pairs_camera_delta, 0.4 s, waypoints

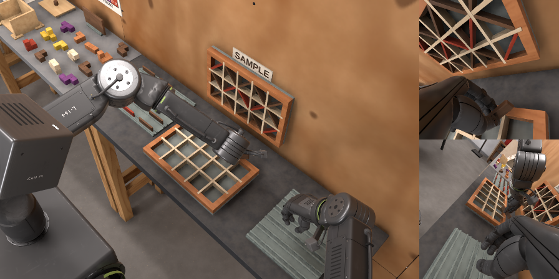R 195 197 956, -1 63 78, -57 -64 51, 14, tips 13 26 104, 20 53 105, 5 53 105, -9 33 55, -17 33 50. L 77 44 1165, 7 60 80, -3 80 -60, 1, tips 13 -32 105, 20 -46 105, 6 -46 106, -8 -35 47, -18 -35 43. Base. Camera 995, 0 -63 -78

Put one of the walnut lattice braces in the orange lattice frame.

R: position x=+0 y=+0 z=+0 rotation rx=+0.1 ry=-0.1 rz=-0.2 grip=+1 thumb thumb_x=+0 thumb_y=+0 thumb_z=+0 index index_x=+0 index_y=+0 index_z=+0 middle middle_x=+0 middle_y=+0 middle_z=+0 ring ring_x=+0 ring_y=+0 ring_z=+0 little little_x=+0 little_y=+0 little_z=+0 | L: position x=+12 y=+27 z=-5 rotation rx=+0.1 ry=-1.7 rz=-3.1 grip=-1 thumb thumb_x=+1 thumb_y=-14 thumb_z=-5 index index_x=-2 index_y=+6 index_z=-3 middle middle_x=-2 middle_y=+7 middle_z=-4 ring ring_x=+0 ring_y=+0 ring_z=+0 little little_x=+0 little_y=-1 little_z=+0 | base forward=+0 left=+0 turn_left=+0.0
